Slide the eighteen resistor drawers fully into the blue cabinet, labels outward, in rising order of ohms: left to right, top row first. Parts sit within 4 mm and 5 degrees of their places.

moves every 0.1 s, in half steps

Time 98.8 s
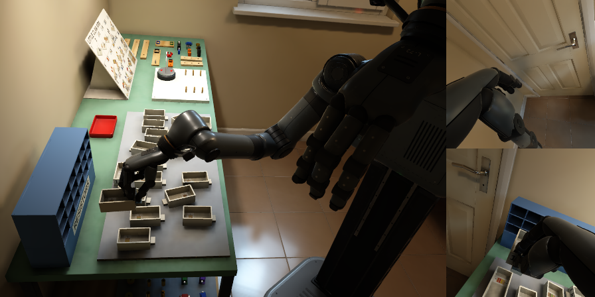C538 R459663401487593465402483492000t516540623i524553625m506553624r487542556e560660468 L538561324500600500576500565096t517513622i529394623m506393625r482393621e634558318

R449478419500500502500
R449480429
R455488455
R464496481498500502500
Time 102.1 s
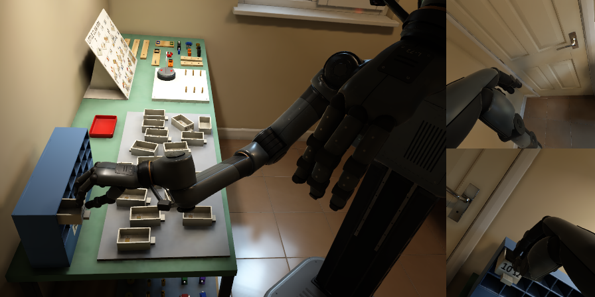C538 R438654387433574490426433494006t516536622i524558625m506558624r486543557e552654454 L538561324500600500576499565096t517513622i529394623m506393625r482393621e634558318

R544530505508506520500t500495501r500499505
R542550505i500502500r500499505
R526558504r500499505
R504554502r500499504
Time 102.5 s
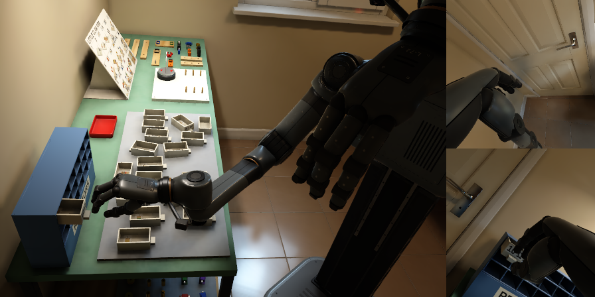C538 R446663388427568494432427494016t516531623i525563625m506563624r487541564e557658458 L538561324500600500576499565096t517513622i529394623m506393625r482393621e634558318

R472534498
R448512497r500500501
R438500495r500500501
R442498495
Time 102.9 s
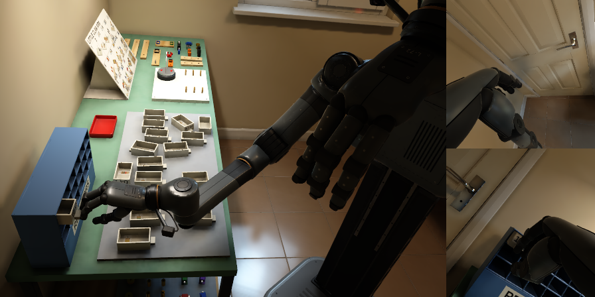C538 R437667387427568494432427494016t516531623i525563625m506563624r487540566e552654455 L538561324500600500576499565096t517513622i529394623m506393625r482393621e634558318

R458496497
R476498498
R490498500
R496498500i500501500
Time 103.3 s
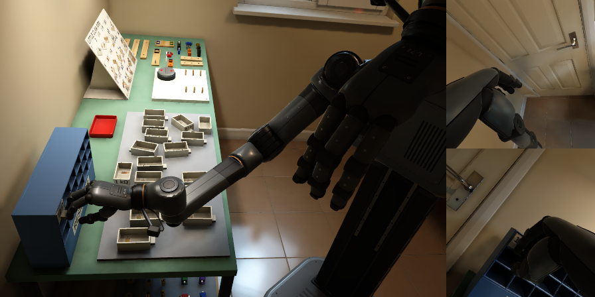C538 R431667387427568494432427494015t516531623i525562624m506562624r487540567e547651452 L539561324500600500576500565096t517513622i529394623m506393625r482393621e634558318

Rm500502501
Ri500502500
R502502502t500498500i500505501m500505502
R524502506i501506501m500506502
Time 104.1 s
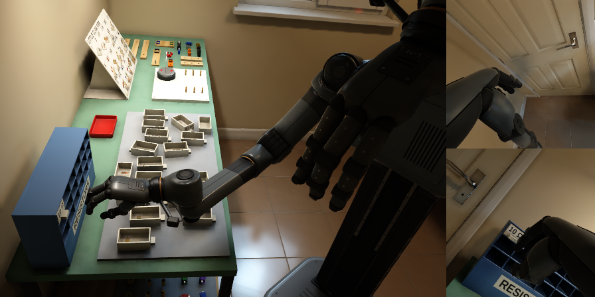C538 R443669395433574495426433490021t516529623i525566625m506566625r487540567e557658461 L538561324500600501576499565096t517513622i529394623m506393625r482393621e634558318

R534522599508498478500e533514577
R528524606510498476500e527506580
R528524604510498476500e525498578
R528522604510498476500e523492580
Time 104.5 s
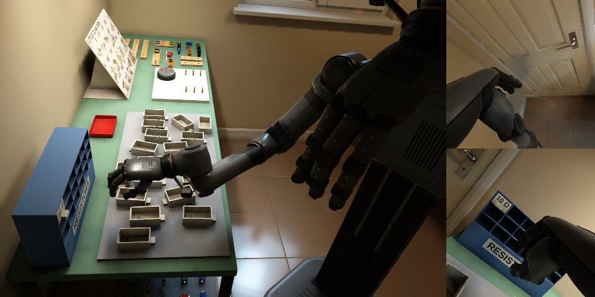C538 R449673414445583498418445486020t516529623i525566625m506565625r487540567e564660478 L538561324500600500576499565096t517513622i529394623m506393625r482393621e634558318

R530522602510496478500e521486580
R528522602510496478500e521480580
R528522602510498478500e519474576
R528522602512498478500
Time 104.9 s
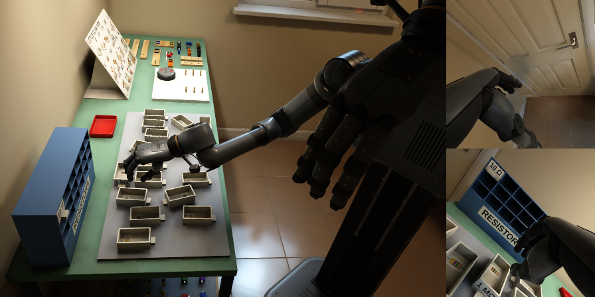C538 R457679439461592504409462481020t516529623i525566625m506565625r487540567e569656495 L538561324500600500576499565096t517513622i529394623m506393625r482393621e634558318

R528524604512498476500
R526524602510498476500
R526522600510498478500
R526526596510498480500
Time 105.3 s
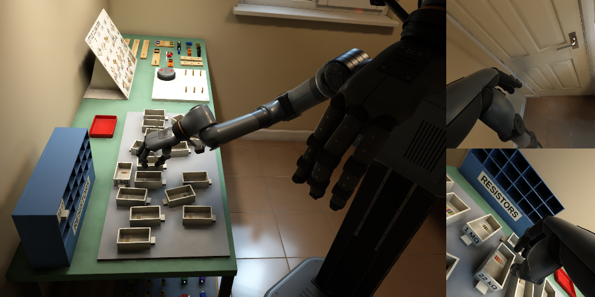C538 R463684462477597511405480477020t516529623i525566625m506565625r487540567e574648510 L538561324500600500576499565096t517513622i529394623m506393625r482393621e634558318

R523528586510498482500
R517524566508498486500
R513520544e510480522
R506512524
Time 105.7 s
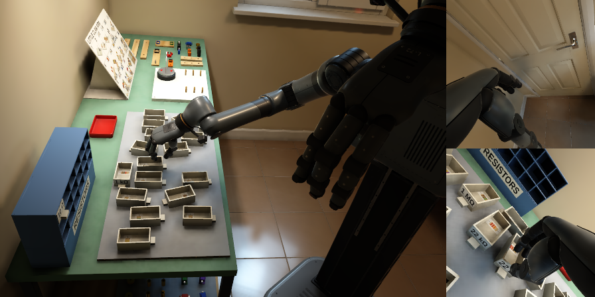C538 R468690477486598516404491475020t516529623i525566625m506565625r487540567e577643517 L538561324500600500576499565096t517513622i529394623m506393625r482393621e634558318

hold
hold
hold
R502514498500500498500t501505500i499494500m500495500
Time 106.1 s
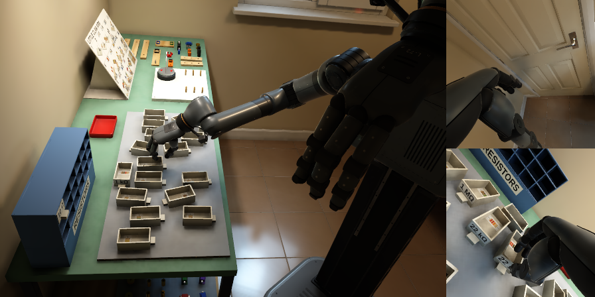C538 R468690478486598516404491475020t516529623i525565625m506565625r487540567e578642518 L538561324500600500576499565096t517513622i529394623m506393625r482393621e634558318

R502530498
R502532500500502498500i499493500m500495500
R500526498t500504500i499493500m500495500
R500516498t500504500i499493499m500495500
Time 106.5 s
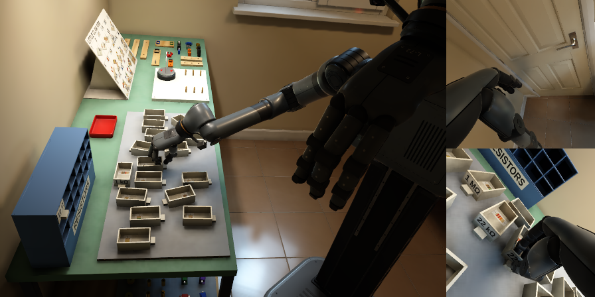C538 R468696478488598516403492475008t517534623i524558625m506559625r487540567e578644516 L538561324500600500576499565096t517513622i529394623m506393625r482393621e634558318

Rt500504500i499493499m500495500
Rt500504500m500494500
R500494500t500501500i500499500m500499500
R500472496t501514495i499493497m500495497r500500498
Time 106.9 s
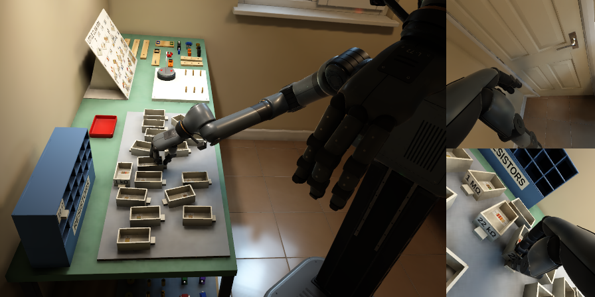C538 R468697478488598516403492476001t517536624i524554625m506553625r487540567e578644515 L538561324500600500576499565096t517513622i529394623m506393625r482393621e634558318

R498446490t503527488i499487494m500490493r500500497
R494428472500500502500t505534482i499482491m500484490
R489420452r500500497
R483436426500502502500i498481491m500484491r500500497
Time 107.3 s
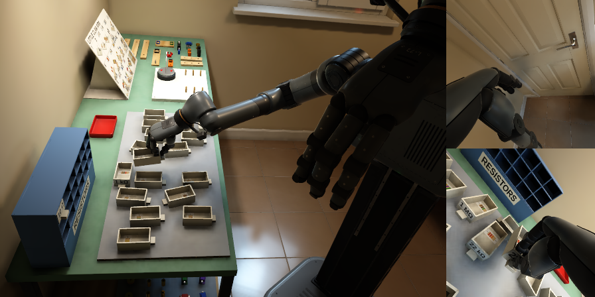C538 R467683472487598516403491476000t516540622i524553624m506553624r487540564e574642516 L538561324500600500576499565096t517513622i529394623m506393625r482393621e634558318

R476456404500502502500
R474466394500502502500i498480491r500500497
R474468394500502504500
R476468394500502504500
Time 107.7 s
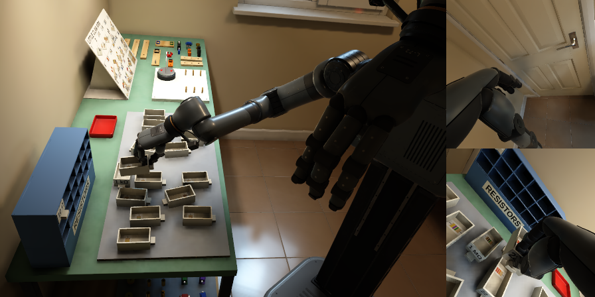C538 R461673447485598516403489478000t516540622i524553625m506553624r487540560e560645505 L538561324500600500576499565096t517513622i529394623m506393625r482393621e634558318

R478466396498502504500i498480490r500501497
R476466396498502504500e439498431
R476468396
R476468396500502502500
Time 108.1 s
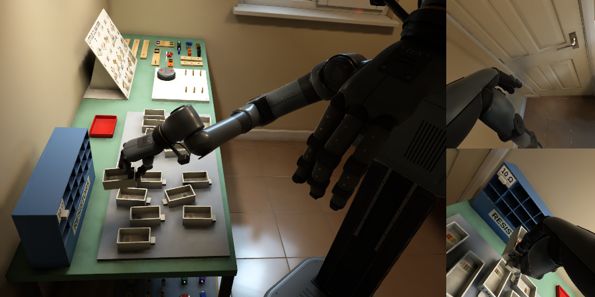C538 R455666425483597516403487479000t516540623i524553625m506553624r487541557e547645489 L538561324500600500576500565096t517513622i529394623m506393625r482393621e634558318

R476468396498504504500t506532483r500501499
R474468400
R472470410500502504500
R467480441
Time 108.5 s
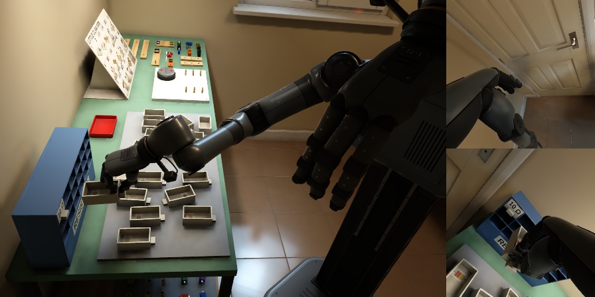C538 R449660404482597516403485482000t516540623i524553625m506553624r486542556e538642470 L538561324500600500576499565096t517513622i529394623m506393625r482393621e634558318

R466492471498500502500
R478498492
hold
hold
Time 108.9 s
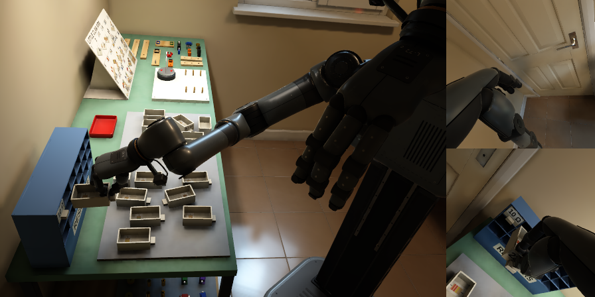C538 R445660402481597516403484482000t516540623i524553625m506553624r486542556e535640465 L538561324500600500576499565096t517513622i529394623m506393625r482393621e634558318

hold
R500498500494506506500
R498498500490510510500
R496500500494508508500
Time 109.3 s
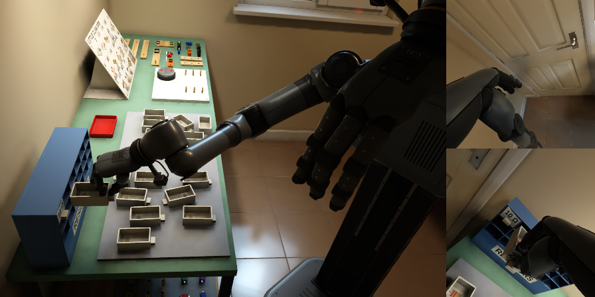C538 R445659402477597512403479487000t516540623i524553625m506553624r486542556e536641466 L538561324500600500576499565096t517513622i529394623m506393625r482393621e634558318

R490500498
R486500498
R486500498
R484500498
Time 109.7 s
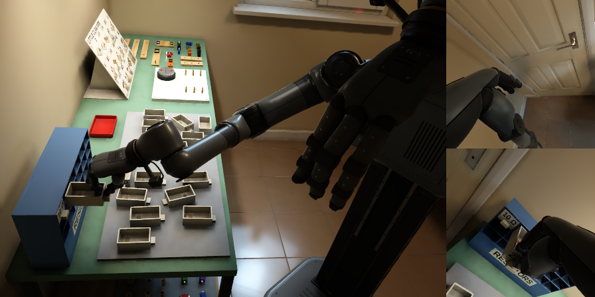C538 R442660402477596512403478488000t516540623i524553625m506553624r486542556e535640464 L538561324500600500576499565096t517513622i529394623m506393625r482393621e634558318

R482500498
R478498498
R474500498498500502500
R474500496498500510500
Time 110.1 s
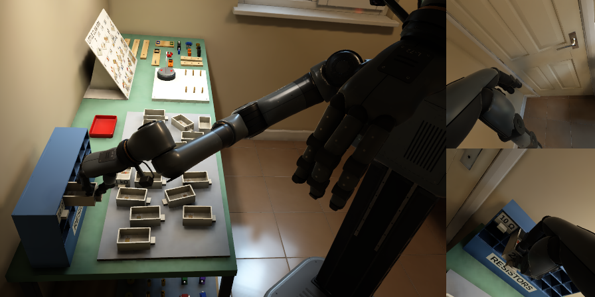C538 R436660401476596512403477488000t516540623i524553625m506553624r486542556e534638462 L538561324500600500576499565096t517513622i529394623m506393625r482393621e634558318

R476500498498500516500
R486500500498498514500
Rt507532483i498479489m500485491
R502498500500500502500
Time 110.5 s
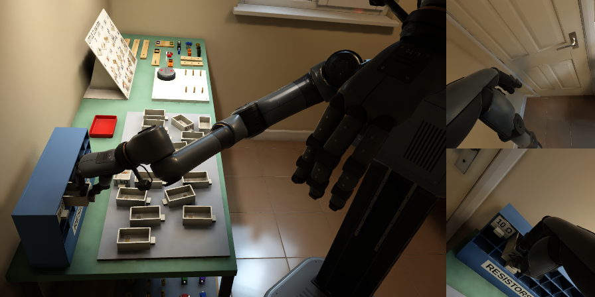C538 R434660401469594511406470487000t517540623i524553625m506553624r486542556e534638463 L538561324500600500576499565096t517513622i529394623m506393625r482393621e634558318

hold
R500498498500500502500t505525489i499484493m500489494
R500494500494500514500t501509497i500494498m500496498
R502492502490500526500t500499500i500501500m500501500
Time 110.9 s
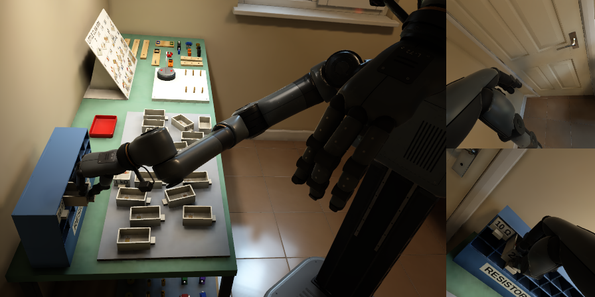C538 R433659401462592509408464488000t516539623i524554625m506554625r486542556e535639463 L538561324500600500576499565096t517513622i529394623m506393625r482393621e634558318

R504486504489498532500t500499500i500501500m500501500e519518538
R504480504489498534500t500498499i500501499m500501499e519516538
R510478504489498534500t500499499i500501499m500501499
R516480504487498534500t500496499i501507499m500505499r500499502
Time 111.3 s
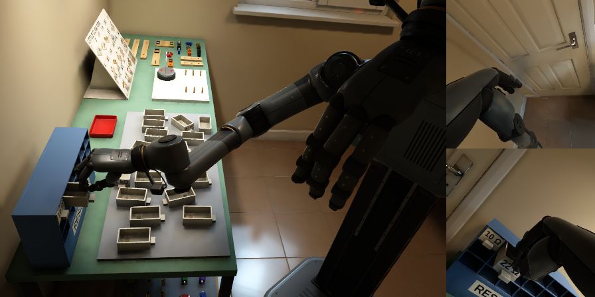C538 R434655401441580501420441490003t516536622i524555624m506556624r486542556e539643471 L538561324500600500576499565096t517513622i529394623m506393625r482393621e634558318

R528492504487498534500t500494501i501509500m500507500r500499505
R542510503489498532500i501507500r500499505
R548532505494498520500m500503501r500499506
R544548505r500499505
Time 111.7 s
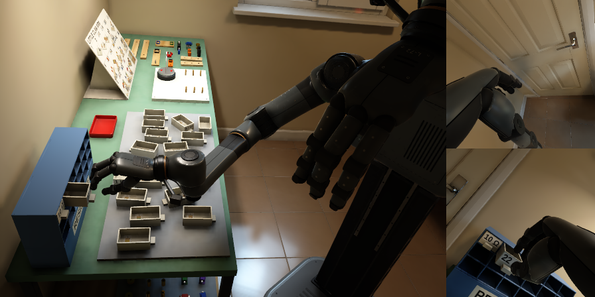C538 R443658402427568495432427493016t516531623i525563624m506563624r487541563e546649478 L538561324500600500576499565096t517513622i529394623m506393625r482393621e634558318

R526558502r500499505
R502556500
R472536498500500500500e488494486
R450510497e472484478
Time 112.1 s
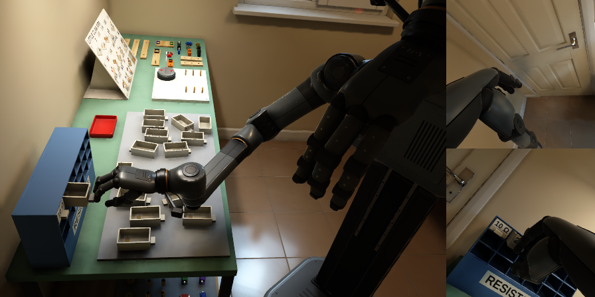C538 R443667402427568495432427493016t516530623i525563624m506563625r487540567e548651477 L538561324500600500576499565096t517513622i529394623m506393625r482393621e634558318

R440500495
R442498495
R458498497
R474498498
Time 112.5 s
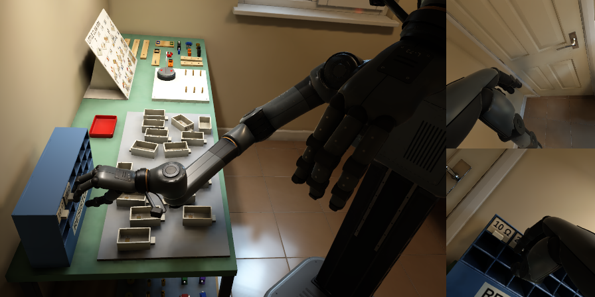C538 R431667401427569495432427493016t516530623i525563624m506563625r487540567e543647471 L538561324500600500576499565096t517513622i529394623m506393625r482393621e634558318

hold
R496498502m500502501
R496500502m500503501
Ri500502501m500504501
R500502502t501498500i500504501m500507501
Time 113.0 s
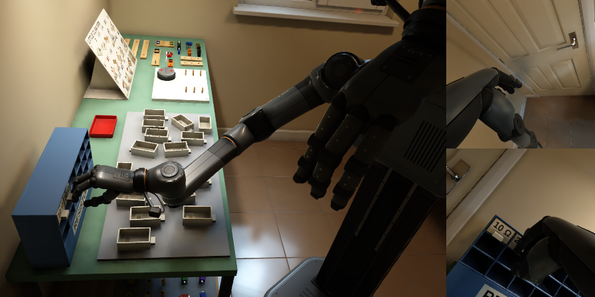C538 R430667400427568495432427493014t516530623i525562624m506561624r487540567e542647470 L539561324500600500576500565096t517513622i529394623m506393625r482393621e634558318

R522502506500502496500i500505501
R544500511500504490500i500505501m500507501
R556502523502508478500t500499500i500501500m500501500
R559504539501512468500m500498500e525512532
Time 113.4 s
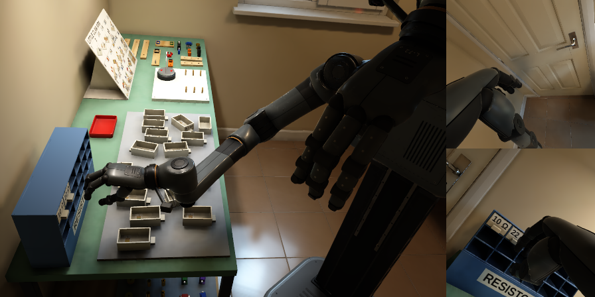C538 R439668404435576498424435496022t517529623i525566625m506567625r487540567e546650474 L538561324500600500576499565096t517513622i529394623m506393625r482393621e634558318

R551508555501512464500
R541512569501514464500i500499500
R537516581501514464500
R538518589499512466500
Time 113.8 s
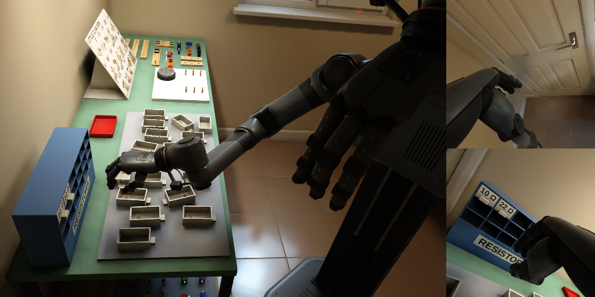C538 R448670418454589502411454504021t517528623i525565625m506565625r487540567e551651483 L538561324500600500576499565096t517513622i529394623m506393625r482393621e634558318

R542518595499510468500e527498558
R544518597499510470500e531494561
R544518599500506474500e537492563
R544520599500502478500e547488567
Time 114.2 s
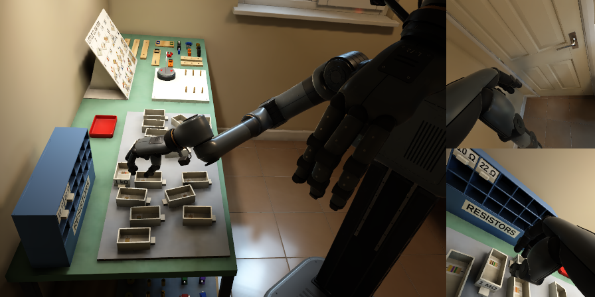C538 R459675441476597503403476510020t517528623i525565625m506565625r487540567e559650496 L538561324500600500576499565096t517513622i529394623m506393625r482393621e634558318

R544520599500496482500e553484571
R544518597500492486500e559480571
R546518599500490488500e565474571
R546520599500486490500e571466569
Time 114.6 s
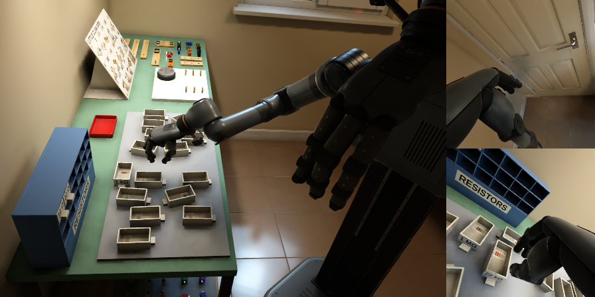C538 R469679463486599502401486504020t517528623i525565625m506565625r487540567e572646511 L538561324500600500576499565096t517513622i529394623m506393625r482393621e634558318

R546522599500480494500e575460567
R546520599500478496500e575452563
R546520599500476496500
R546520597500472496500
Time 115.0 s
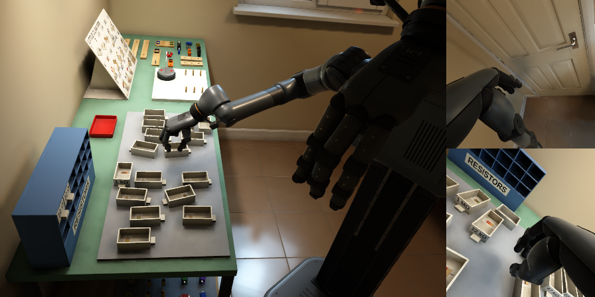C538 R479684484489599499402489486020t517528623i525565625m506565625r487540567e588636525 L538561324500600500576499565096t517513622i529394623m506393625r482393621e634558318

R544524591500472498500
R537526583500474500500
R529526564500482500500e522440528
R521520544500490500500
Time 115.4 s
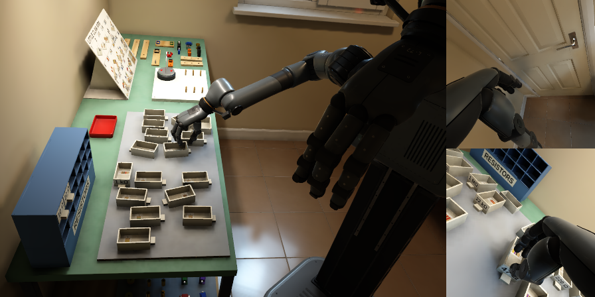C538 R487689500490599498405489470020t517528623i525565625m506565625r487540567e597621534 L538561324500600500576499565096t517513622i529394623m506393625r482393621e634558318

R510512520
R502504506
hold
hold
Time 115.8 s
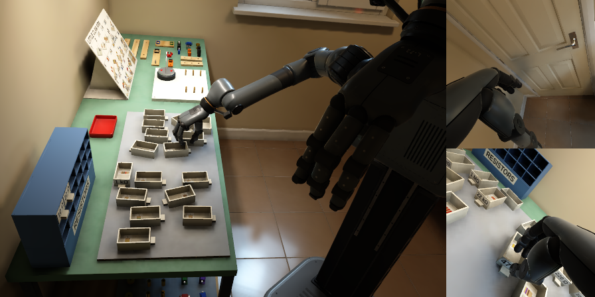C538 R487690502490599498406489469020t517528623i525565625m506565625r487540567e597619535 L538561324500600500576499565096t517513622i529394623m506393625r482393621e634558318

R502516500t500502500i500497500m500497500
R502530500t500504500i499494500m500495500
R500532498t500504500m500494500
R500526498t500504500i499494500m500494500
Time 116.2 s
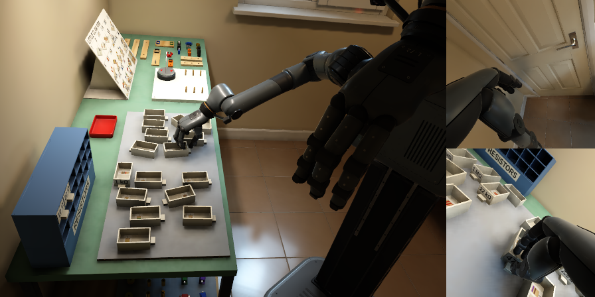C538 R488696502490599498405490469012t517532623i525560625m506560625r487540567e597622533 L538561324500600500576499565096t517513622i529394623m506393625r482393621e634558318

R502516500t500504500i499494500m500494500
Rt500504500i499494500m500494500
Rt500504500i499494499m500494499
R500496498t500504500
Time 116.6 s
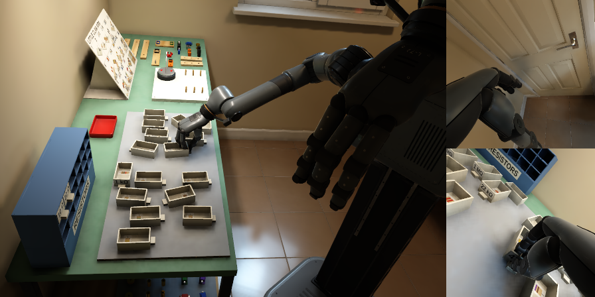C538 R488697502490599498405490469001t517536624i524554625m506553625r487540567e597623533 L538561324500600500576499565096t517513622i529394623m506393625r482393621e634558318

R494478490t500502500i500498500m500497500
R490456478t501513495i499493497m500495497r500500499
R483436462t503526489i499486494m500489493r500500497
R479428450502502500500t505535481i498480490m500484489
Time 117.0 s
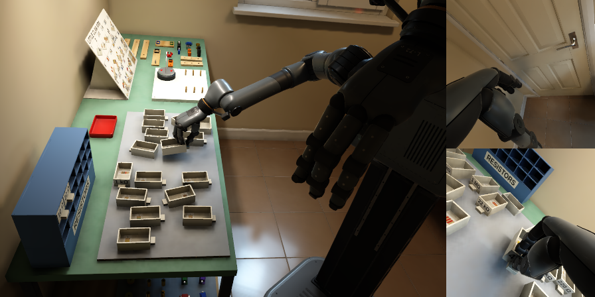C538 R485686496490599498405490469000t517538623i524553625m506552624r487540565e596621533 L538561324500600500576499565096t517513622i529394623m506393625r482393621e634558318

R471440434500504502500t505533483r500500497
R463456421500506502500t505533483m500484491r500500497
R459468413500506502500t505532483r500500497
R458472409498504504500r500500497
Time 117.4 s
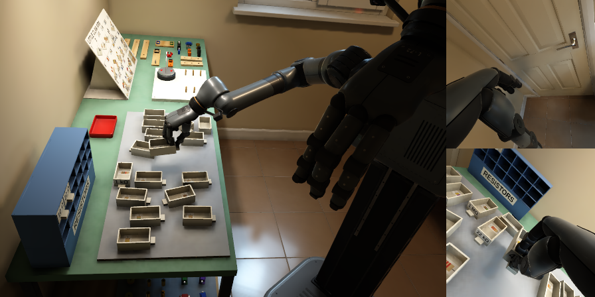C538 R478678481489599498404488473000t517539623i524553625m506551624r487540562e586627530 L538561324500600500576500565096t517513622i529394623m506393625r482393621e634558318

R460474409498504504500
R460472409498506504500i498480490m500484490r500501497
R460472409500506504500e425520461
R460474411500504504500
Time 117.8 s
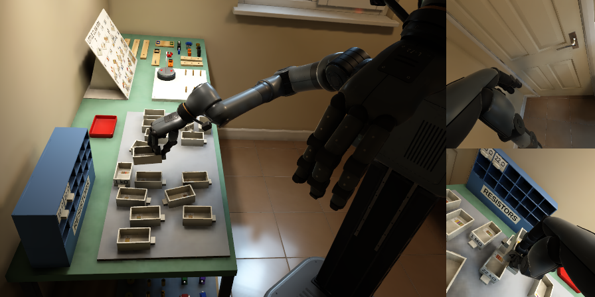C538 R469672461486599498404486477000t517539623i524553625m506551624r487541558e571633522 L538561324500600500576500565096t517513622i529394623m506393625r482393621e634558318

R460474411498504504500r500501498
R460472409498506504500
R460472409
R460472409500504504500
